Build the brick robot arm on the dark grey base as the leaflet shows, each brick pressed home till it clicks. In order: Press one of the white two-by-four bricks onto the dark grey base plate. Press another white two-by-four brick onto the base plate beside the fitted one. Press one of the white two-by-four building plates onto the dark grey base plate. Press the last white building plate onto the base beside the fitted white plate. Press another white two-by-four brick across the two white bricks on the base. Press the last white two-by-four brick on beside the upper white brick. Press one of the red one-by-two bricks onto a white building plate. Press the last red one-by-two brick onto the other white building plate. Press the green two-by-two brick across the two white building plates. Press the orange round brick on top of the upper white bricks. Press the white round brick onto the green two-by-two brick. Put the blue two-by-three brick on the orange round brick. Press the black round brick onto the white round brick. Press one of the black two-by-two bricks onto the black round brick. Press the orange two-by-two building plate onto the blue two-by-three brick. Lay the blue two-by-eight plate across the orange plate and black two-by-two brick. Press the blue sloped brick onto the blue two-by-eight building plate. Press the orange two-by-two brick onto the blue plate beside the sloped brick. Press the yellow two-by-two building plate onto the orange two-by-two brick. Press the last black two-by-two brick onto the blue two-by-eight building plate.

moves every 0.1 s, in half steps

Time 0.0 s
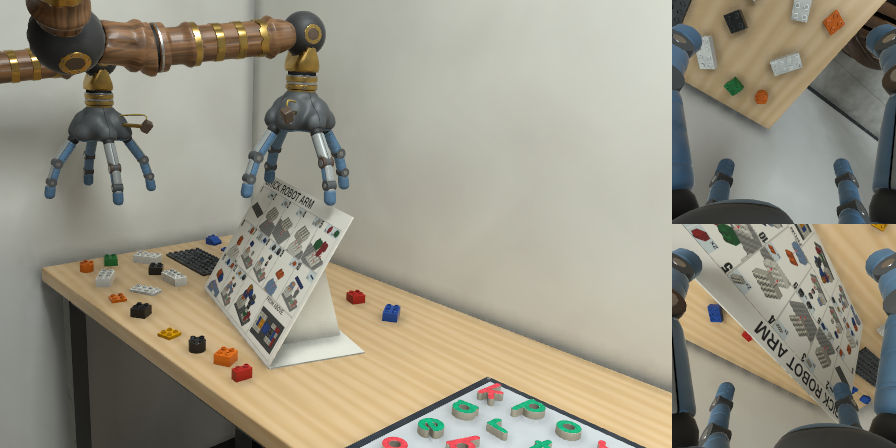C514 R485563567500600500442500582195t500390679i609500679m500609679r391500679e399500508 L374580614500600500558500419196t500610679i610500679m500390679r390500679e294515547

R499498496 L499498496
L499498496
Li503500499r497500499
Li513500495r487500495
Li523500489r477500489
Li529500483r471500483
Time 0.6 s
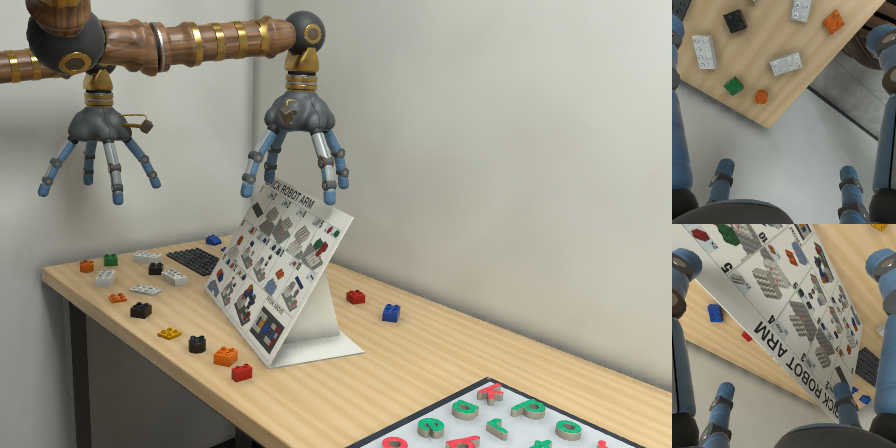C514 R485563567500600500442500582195t500390679i609500679m500609679r391500679e399500508 L374580614500600500558500419196t500610679i627500671m500390679r373500671e294515547

Li522500484r478500484
Li512500491r488500491
Li505500496r495500496
hold
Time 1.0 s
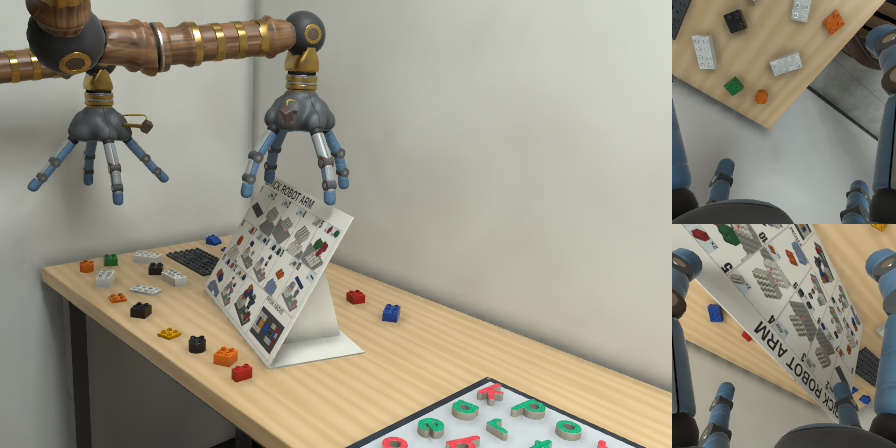C514 R485563567500600500442500582195t500390679i609500679m500609679r391500679e399500508 L374580614500600500558500419196t500610679i643500660m500390679r357500660e294515547

Li504500496m500501500r496500496
R511490496 L491492492t500494500i502500498m500506500r498500498
R529474492 L479484482t500488500m500512500
R549456488 L463472470t500488500m500511500
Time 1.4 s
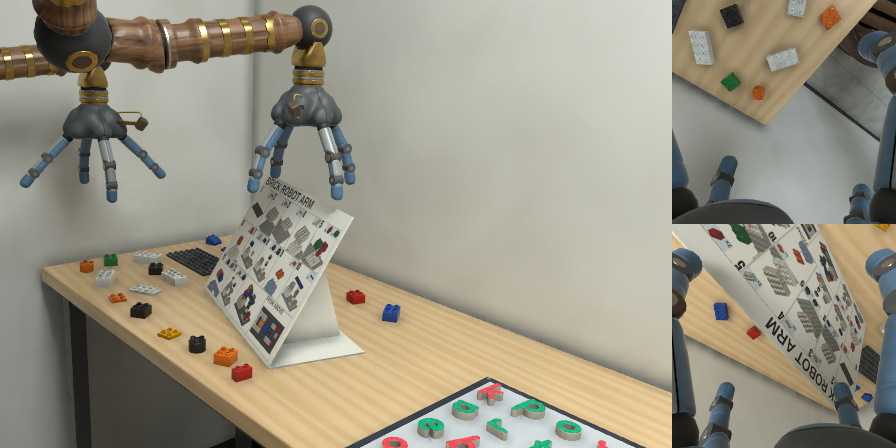C514 R489559566500600500442500581195t500390679i609500679m500609679r391500679e401499509 L370577612500600500558500419181t500600679i646500658m500400679r354500658e292513545

R564442484 L448458459t500491500m500511500e451466462
R564442484502500499500 L438452454t500494500m500511500e443458456
R551456487 L437452452t500495500m500511500e445456451
R529474492 L446460459t500495500m500511500e458464457
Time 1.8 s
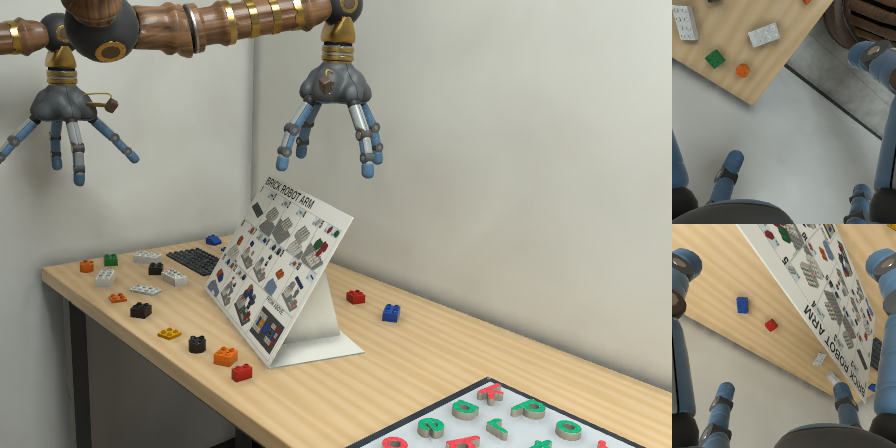C514 R502549564500600500442500582195t500390679i609500679m500609679r391500679e410495515 L357567602500600501558501419159t500591679i646500657m500413679r354500657e280505534

L461472471t500493500m500511500e473474469
R501498497 L478484484t500492500m500511500e485486486
L491494492t500492500m500511500e496496499
Lt500492500m500512500
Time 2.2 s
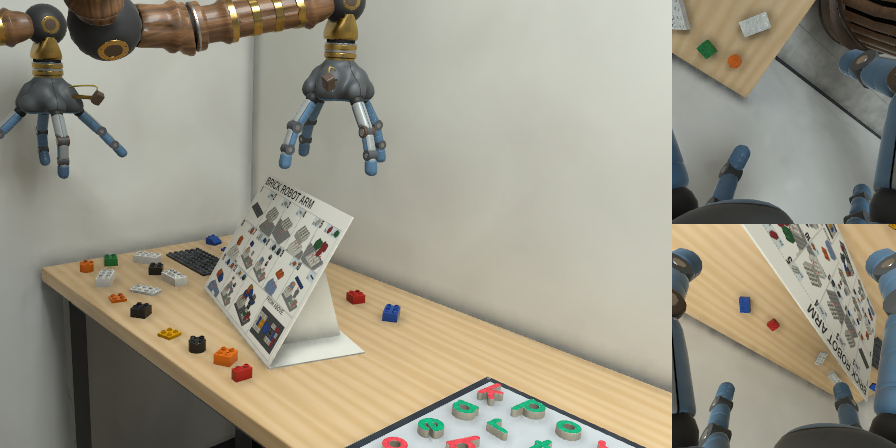C514 R502548564500600500442500581195t500390679i609500679m500609679r391500679e411494516 L353565599500600500558500419136t500582679i646500657m500427679r354500657e276500529

L501498497500500500500t500492500m500512500
Lt500492500m500512500
L499498496t500492500m500512500
Lt500492500m500512500
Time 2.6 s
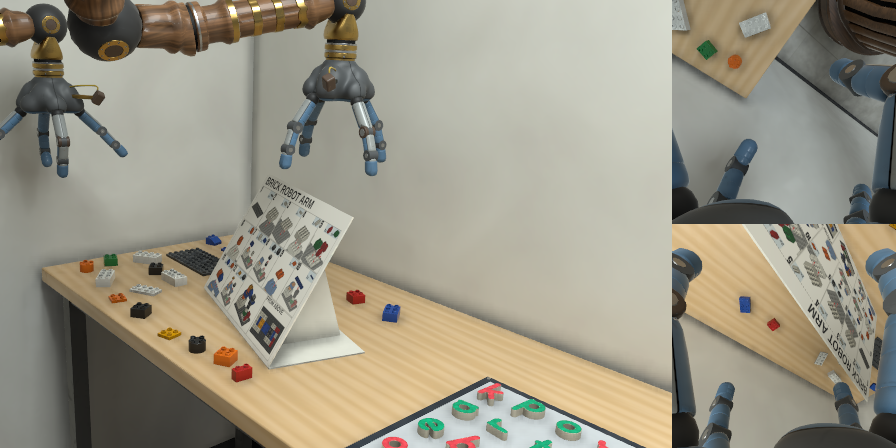C514 R502548564500600500442500581195t500390679i609500679m500609679r391500679e411494516 L353565599500600500558500419111t500571679i646500657m500441679r354500657e276501529

R498498494 L496498495t500489500m500512500
R498498494 Lt500488500m500513498
Lt500488500m500513493
L501498496t500487499m500512489
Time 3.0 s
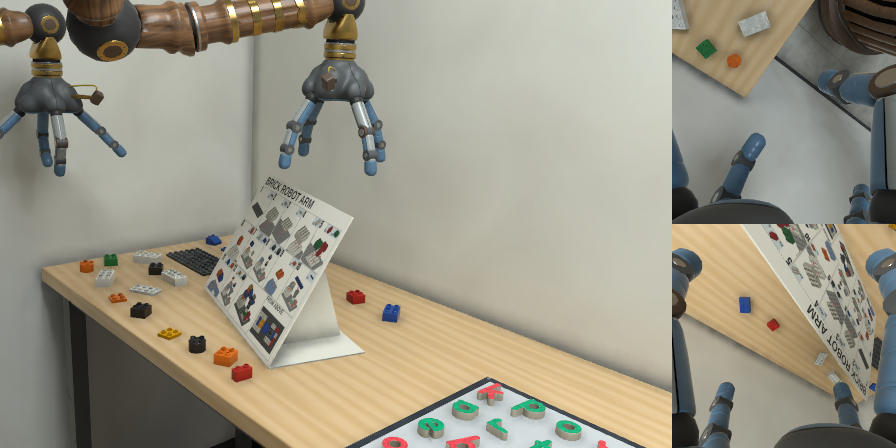C514 R502548564500600500442500581195t500390679i609500679m500609679r391500679e411494516 L353565599500600500558500419079t500557679i646500657m500458674r354500657e276500529

Lt500487499m500511486
Lt500487495m500510491
Lt500488490m500504495
Lt500490488m500504499
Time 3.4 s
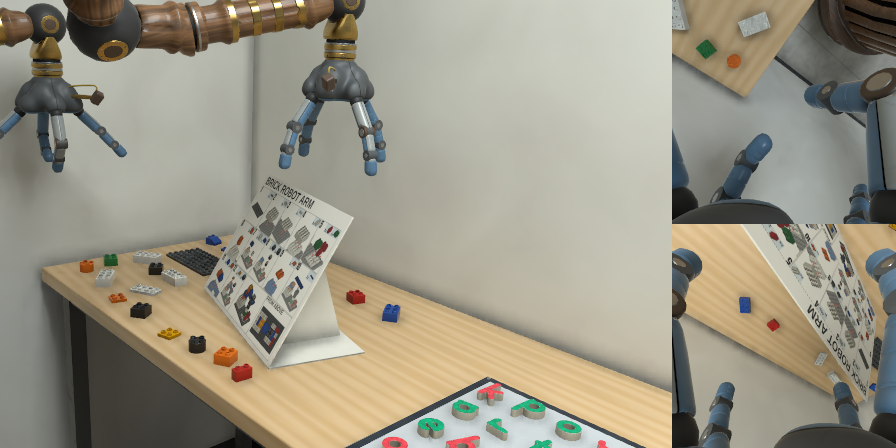C514 R502548564500600500442500581195t500390679i609500679m500609679r391500679e411494516 L353565599500600500558500419052t500539671i646500657m500468663r354500657e276500529

Lt500489489
Lt500491496i498500502m500508496r502500502 B499499493
Lt500503504i500500499m500501500r500500499 B498497481
Lt500503500i500500499r500500499 B497495467
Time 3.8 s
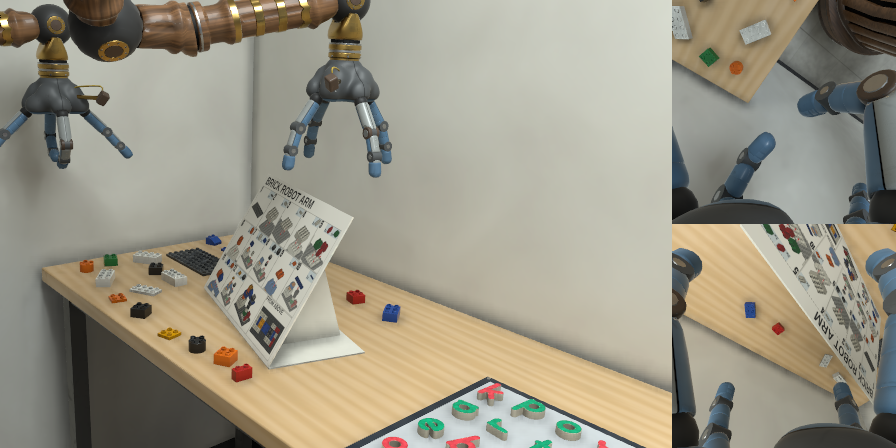C514 R506548558500600500445500584195t500390679i609500679m500609679r391500679e412494514 L358565599500600500555500416042t500534667i645500658m500472662r355500658e277500531

R502498493 Lt500500497i501500499r499500499 B496492454
Lt500496496 B494490443
Lt500497498i500500501m500505497r500500501 B493490436
Lt500491494i495500505m500516490r505500505 B493489431
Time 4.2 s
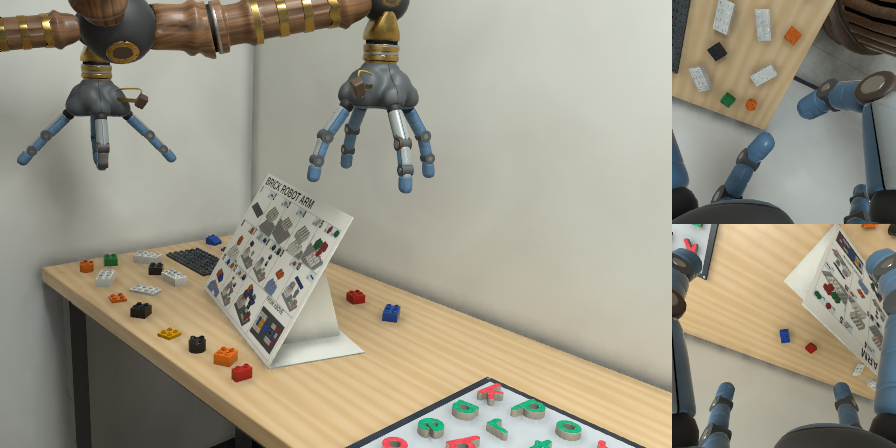C514 R521548527500600500461500592195t500390679i609500679m500609679r391500679e420494503 L383564595500600500539500408038t500531663i646500657m500473661r354500657e290500542

Lt500499500i499500500m500499501r501500500 B493489429
Lt500501501m500494503 B492489430
Li503500497r497500497 B493490434
Li503500497r497500497 B494491441
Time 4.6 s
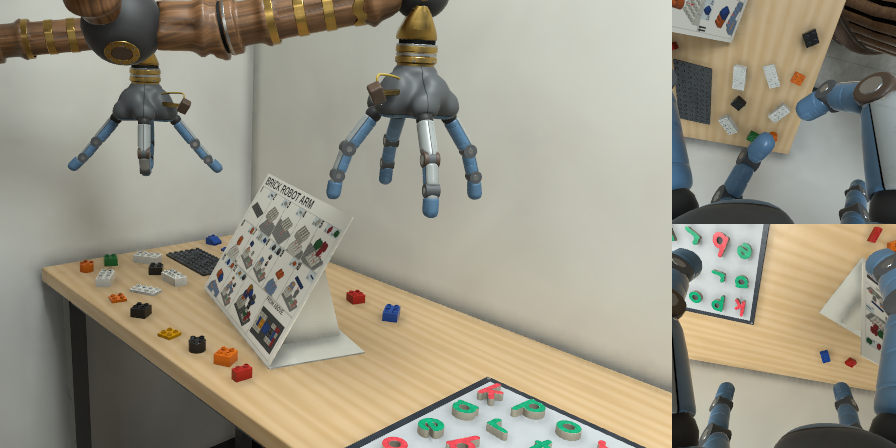C514 R530548491500600500482500598195t500390679i609500679m500609679r391500679e426494487 L409564585500600500518500402039t500530663i642500661m500471662r358500661e308500553

Li503500497m500498501r497500497 B495492451
Li503500497r497500497 B497494464
Li503500497r497500497 B498497478
Li503500497r497500497
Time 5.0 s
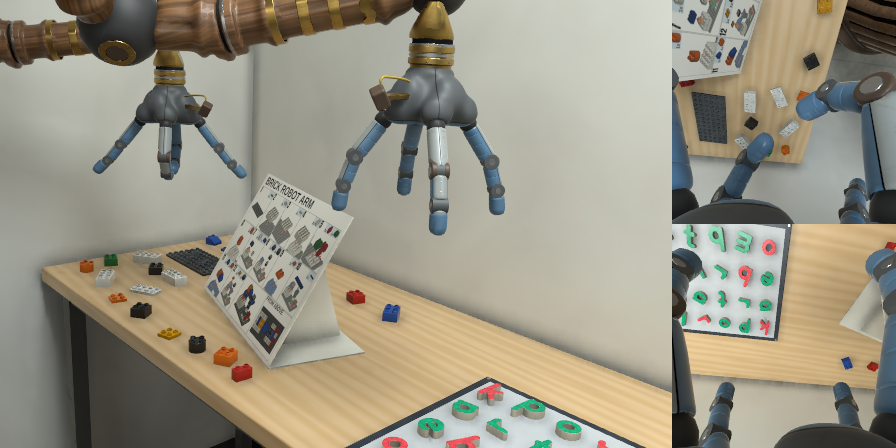C514 R532548473500600501491499600195t500390679i609500679m500609679r391500679e429494479 L421564579500600500509500400040t500530663i640500663m500470663r360500663e318500558

Li503500497r497500497
Li503500497r497500497
hold
hold
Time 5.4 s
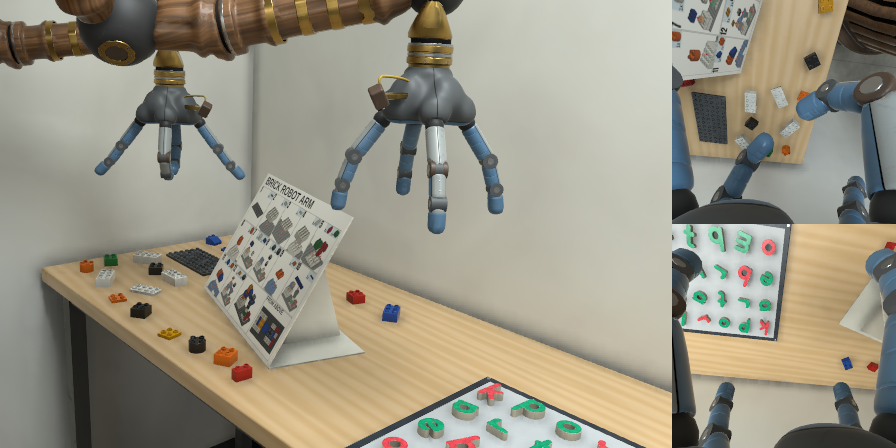C514 R531548474500600500491500600195t500390679i609500679m500609679r391500679e429494479 L420565580500600500509500400040t500530663i637500665m500470663r363500665e318500558

Lr494500495
Li506500495
hold
Lr495500496
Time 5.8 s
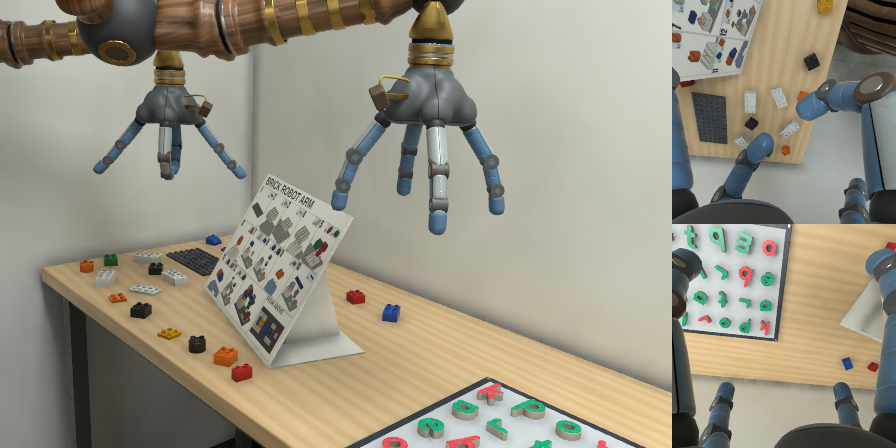C514 R532548474500600500491500600195t500390679i609500679m500609679r391500679e429494478 L420565580500600500509500400040t500530663i639500664m500470663r360500663e318500558

Li505500496r495500496
R497500497 Li505500496r495500496
R498510496e502510501 L498508496i505500496r496500496e502512501
R498524496e502526501 L498524496i504500496r498500498e502528501
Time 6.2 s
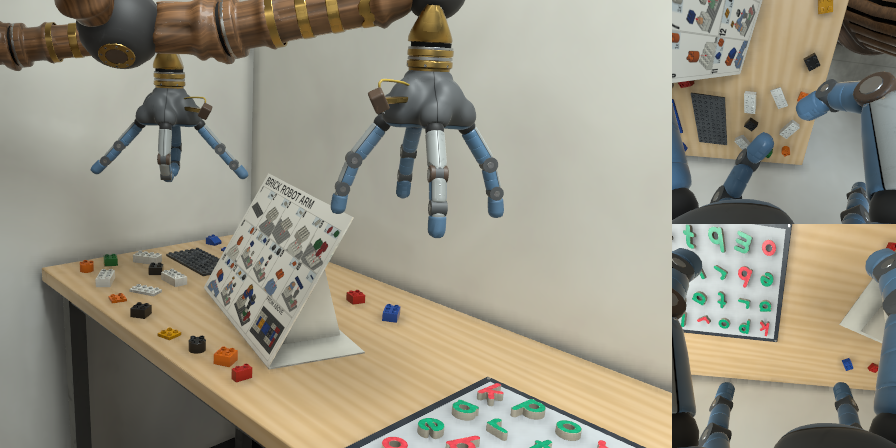C514 R532550474500600500491500600195t500390679i609500679m500609679r391500679e429495478 L420566579500600500509500400040t500530663i644500660m500470663r356500660e318501558

R498538496e500538500 L498540499r497500497e502540501
R498548499e500544497 L498548499e503544500
R498548499e500544497 L498548499e501544498
R497540497e500540500 L497542497e502542501
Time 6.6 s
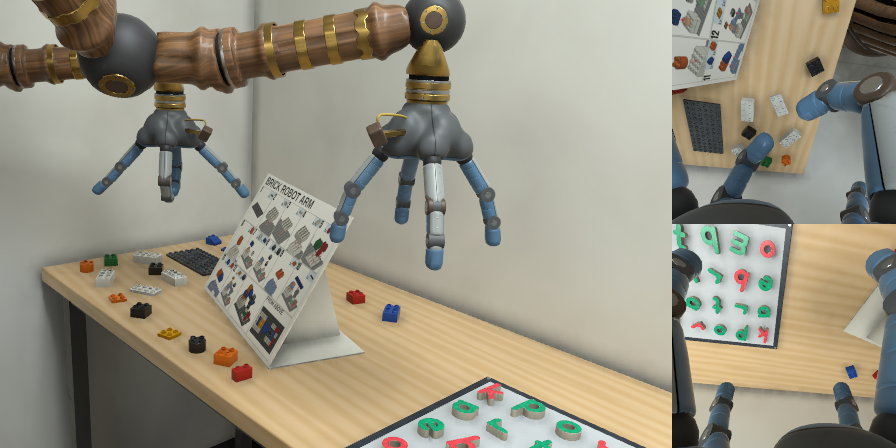C514 R532560474500600500491500600195t500390679i609500679m500609679r391500679e429505478 L420577580500600500509500400040t500530663i646500658m500470663r357500660e318510557

R497538497e502540501 L498538496e502542501
R497538497e502540501 L498536496e502542501
R497530497e502536504 L497530497e502540504
R498514499e503520505 L498514499e502526504
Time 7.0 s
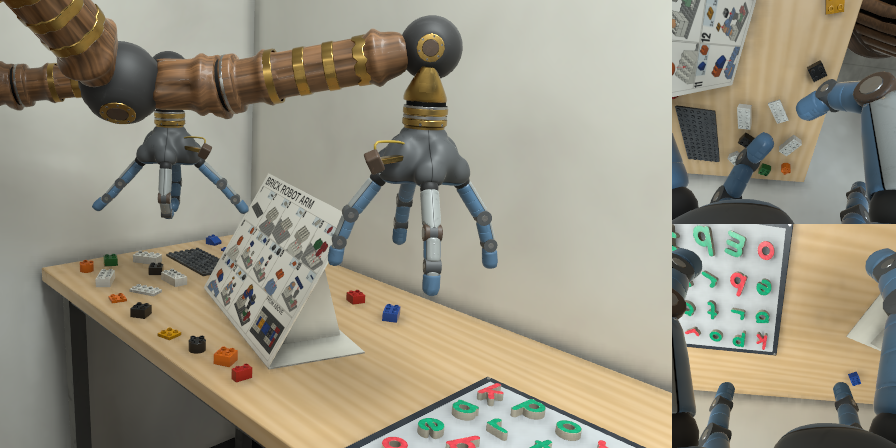C514 R531568474500600500491500600195t500390679i609500679m500609679r391500679e429514478 L420585579500600500509500400040t500530663i646500658m500470663r357500660e318519558

hold
hold
hold
hold
E501500
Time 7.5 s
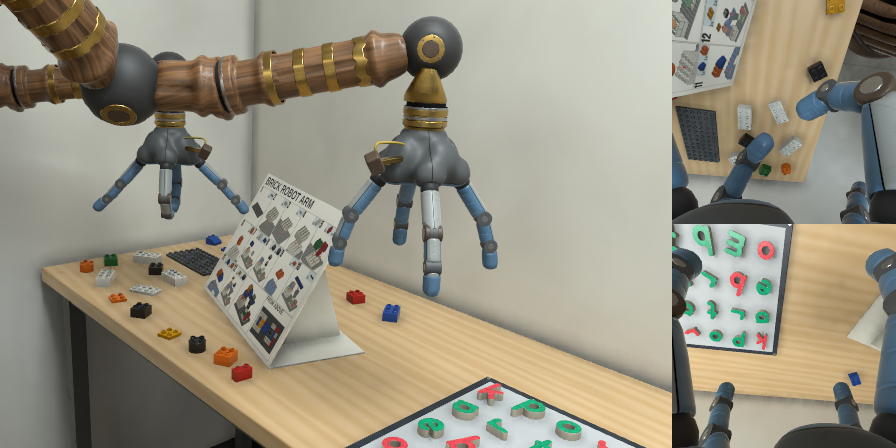C514 R532568474500600500491500600195t500390679i609500679m500609679r391500679e429514479 L420584580500600500509500400040t500530663i646500658m500470663r357500660e318520558

E514496
E541489
E574481
E598475
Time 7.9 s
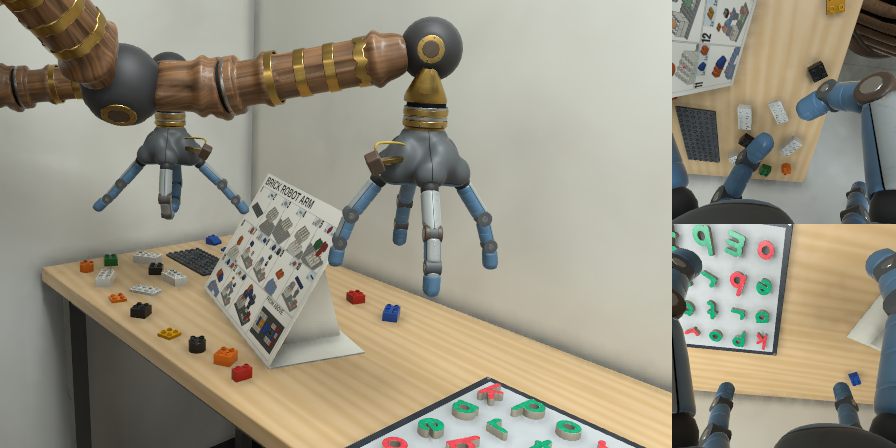C514 R532568474500600500491500600195t500390679i609500679m500609679r391500679e429514479 L420585580500600500509500400040t500530663i646500658m500470663r357500660e318520558

R497498497 E604474
R498498497 E589478
E558485
hold
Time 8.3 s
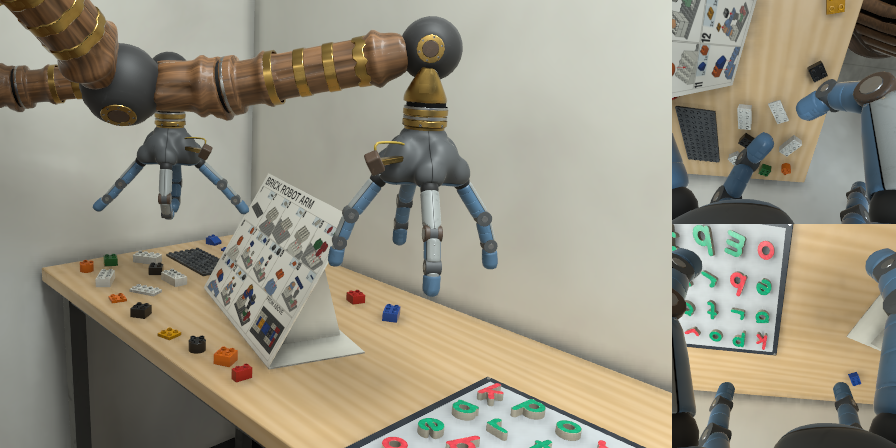C514 R532568474500600500491500600195t500390679i609500679m500609679r391500679e429514479 L420585580500600500509500400040t500530663i646500658m500470663r357500660e318520558

hold
hold
hold
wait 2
L486494516t500498500m500502500r497500498
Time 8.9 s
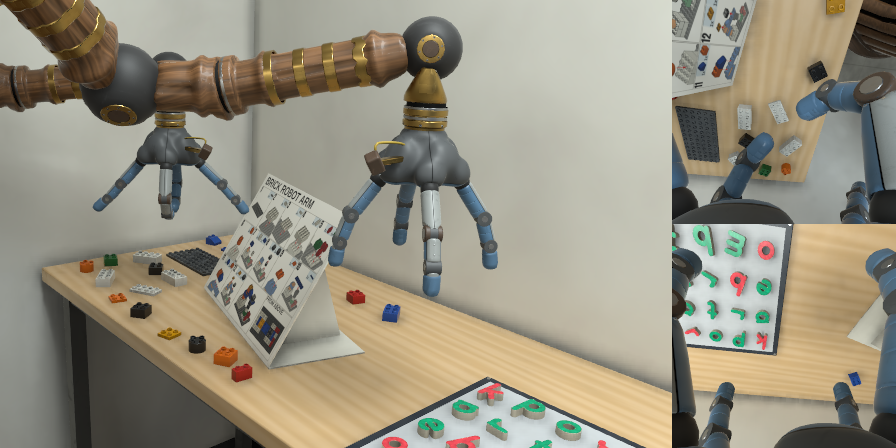C514 R532568474500600500491500600195t500390679i609500679m500609679r391500679e429514478 L420585580500600500509500400040t500530663i646500658m500470663r357500660e319520558

L472492541500498500500t500495500m500505500
L463500568500496500500t500498500m500502500e483480507
L459508590500494500500t500495497i498500502m500508495r501500501e485478514
L460514604500494500500t500498500i501500500m500502500r499500499e495484520
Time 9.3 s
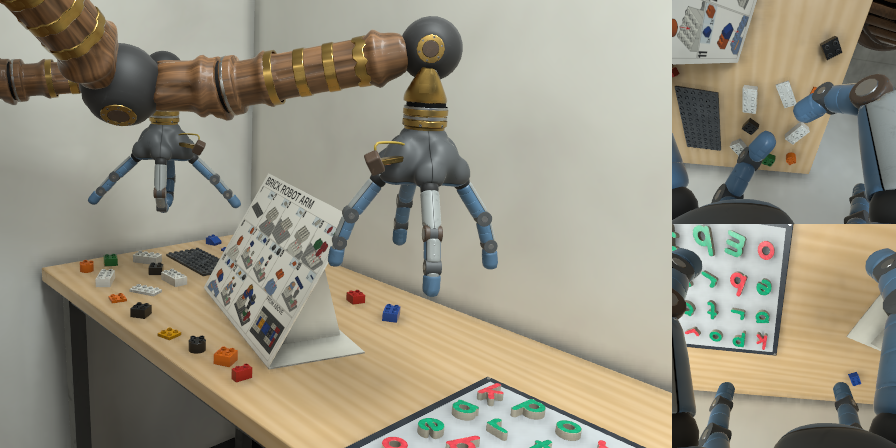C514 R531568474500600500491500600195t500390679i609500679m500609679r391500679e429514479 L413585594500600500512500401032t500526662i645500658m500475662r355500658e315516559

L472518607502496499500t500496498i498500502m500507496r502500502e507490527
L484522608502496499500t500492495i494500505m500513492r507500506e521496538
L498524611502494499500t500501502i501500499m500498502r499500499e534500549
L513528608502494499500t500504503e547504556
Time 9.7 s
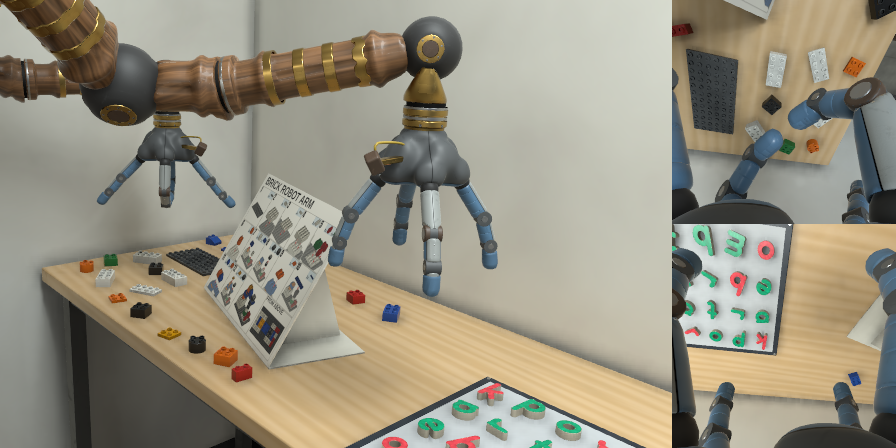C514 R532568474500600500491500600195t500390679i609500679m500609679r391500679e429514478 L410590619500600499516499401016t500520659i639500663m500484657r358500661e320515568

L530532602504494499500t500505504i505500496e558506561
L545534595504494499500i504500496
L558534588504494499500i502500498
L571536578504494501500
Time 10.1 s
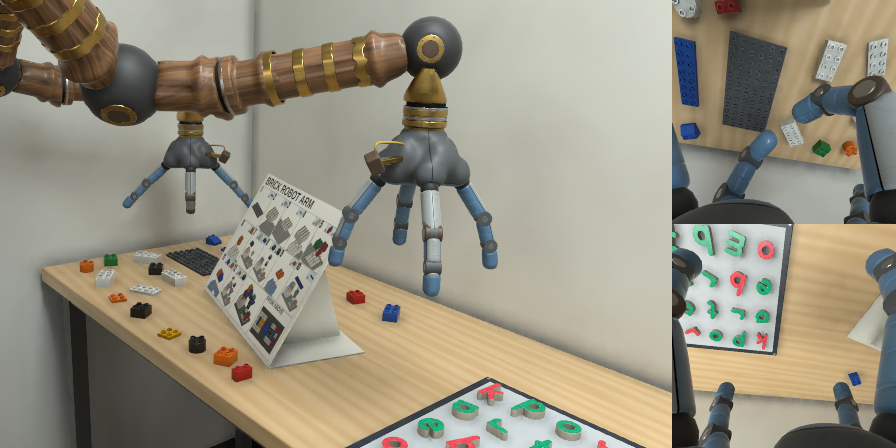C514 R532568474500600500491500600195t500390679i609500679m500609679r391500679e429514478 L419598642500600498520498402030t500525663i645500658m500476663r354500657e335516582

L581538569504496499500
L589538558505496495500
L594538549507496488500
L593540536509496481500
